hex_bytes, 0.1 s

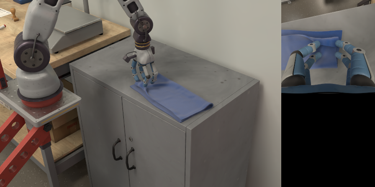R -24 808 1355, 0 100 0, -58 0 82, 39, tips 18 -28 146, 18 27 146, -18 27 147, -18 -27 147. Base. Camera 1748, -3 54 84, 100 5 0

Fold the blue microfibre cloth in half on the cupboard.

8907C576A8008008008A68007D280080082A8018008298018007D7801800800800
